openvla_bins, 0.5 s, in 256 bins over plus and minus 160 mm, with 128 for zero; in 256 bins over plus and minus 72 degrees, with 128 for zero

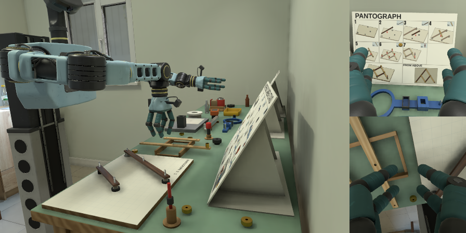R -50 58 939, 3 98 18, -58 17 -80, 28, tips 19 -22 130, 19 22 131, -19 22 131, -19 -22 131. L 244 -170 1331, 94 14 -32, -35 20 -92, 112, tips 19 66 131, 19 -66 131, -19 -66 131, -19 66 131. Base. Camera 326, -5 -98 -20

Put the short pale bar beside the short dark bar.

175 108 198 128 113 124 64 128 128 128 128 128 128 128 128 128 128 128 128 128 128 128 128 128 128 255 128 128 128 128 128 128 128 128 128 128 128 128 128 128 128
